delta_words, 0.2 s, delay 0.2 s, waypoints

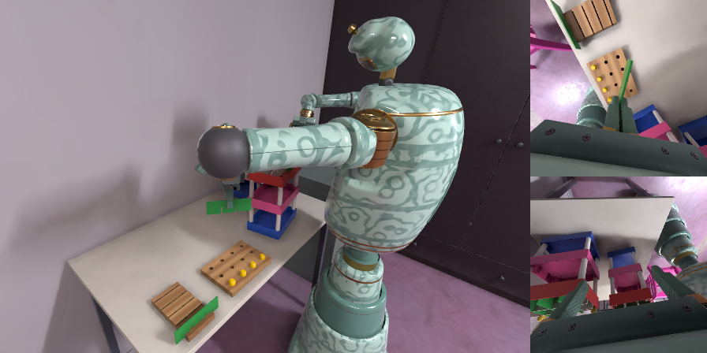R 189 375 1247, -22 87 -45, 90 0 -44, 110. L -95 422 698, -1 100 -1, -28 1 96, 2. Base. Camera 679, 2 42 91, 100 -4 0

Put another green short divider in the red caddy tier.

R near 1 tipaway 0 L right 41 up 52 away 78 cw 14 close 2 B500500500
